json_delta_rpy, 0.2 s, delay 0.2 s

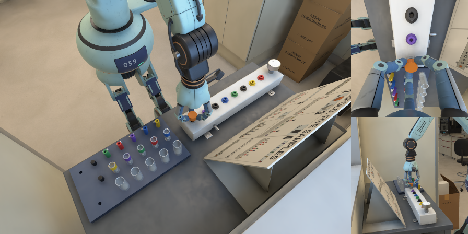R 465 13 69, -1 0 -100, 87 -49 -1, 20, tips 0 -15 145, 18 9 146, -17 9 146. Base. Camera 746 -204 592, -48 27 -83, 56 83 -5

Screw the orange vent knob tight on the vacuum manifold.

{"arm": {"position": {"x": 1.4, "y": 0.1, "z": -0.1}, "rotation": {"roll": 0.0, "pitch": 0.3, "yaw": -23.7}}}
